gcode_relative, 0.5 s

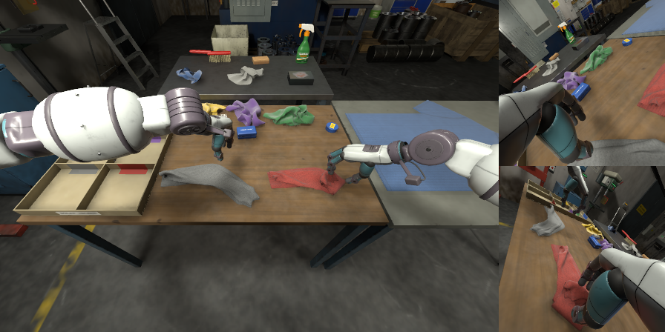R 604 -325 877, 7 9 -99, 61 78 12, 44, tips 21 28 153, 30 92 154, 6 93 154. L 671 91 935, -1 0 -100, -96 29 1, 44, tips 22 -25 154, 30 -90 155, 6 -90 155. Base. Head 0 50. Camera 205 0 1407, 64 0 -77, 0 -100 0

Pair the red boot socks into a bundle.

T1 G91 G1 X-0.8 Y-2.4 Z-33.5 A1.5 B-1.2 C-2.7 S33.7
T1 M100 (thumb) 0.3 2.1 0.5
T1 M100 (index) 0.0 -4.5 0.3
T1 M100 (middle) 0.0 -1.3 1.0
T2 G91 G1 X0.0 Y0.0 Z0.0 A0.0 B0.0 C0.0 S44.0
